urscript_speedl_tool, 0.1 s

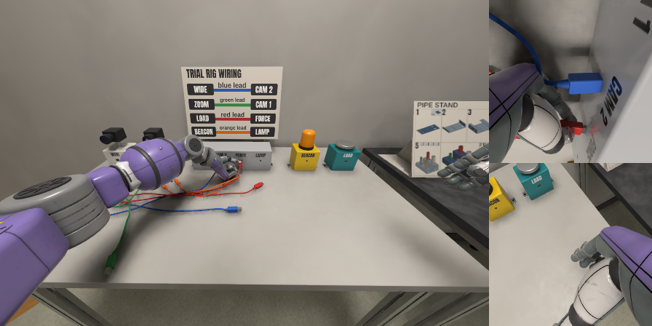R 347 148 213, -66 75 5, 62 50 60, 96, tips 15 -12 123, 21 106 124, 4 106 125, -13 107 122. L -23 340 557, 79 8 61, -1 -99 14, 0, tips 7 -45 121, 16 -61 127, 6 -45 63, -10 -43 56. Base. Camera 392, 0 52 85, 100 0 0

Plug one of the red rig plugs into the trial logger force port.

speedl(in_tool([0.000, 0.000, 0.000, 0.00, 0.00, 0.00]), a=5) # right
rq_move(0) # right
set_thumb([0.000, 0.000, 0.000]) # right
set_index([0.000, 0.000, 0.000]) # right
set_middle([0.000, 0.000, 0.000]) # right
set_ring([0.000, 0.000, 0.000]) # right
speedl(in_tool([0.000, 0.000, 0.000, 0.00, 0.00, 0.00]), a=5) # left
rq_move(255) # left
set_thumb([0.000, 0.000, 0.000]) # left
set_index([0.000, 0.000, 0.000]) # left
set_middle([0.000, 0.000, 0.000]) # left
set_ring([0.000, 0.000, 0.000]) # left
set_base([0.000, 0.000, 0.00])
